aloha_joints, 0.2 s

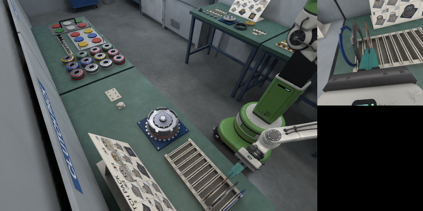R joints -74 80 118 105 -1 -33 91, 877 187 984, 86 -1 -50, -1 -100 0, 3. Torso joints 576. Base. Camera 1280 207 1721, -38 -54 -75, -82 58 1
[-1.296, 1.405, 2.067, 1.836, -0.013, -0.577, 1.596, 0.03, 0.576, 0.000, 0.000, 0.000]

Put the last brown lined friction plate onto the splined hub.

[-1.319, 1.376, 2.039, 1.828, -0.049, -0.563, 1.669, 0.00, 0.576, 0.000, 0.000, 0.000]
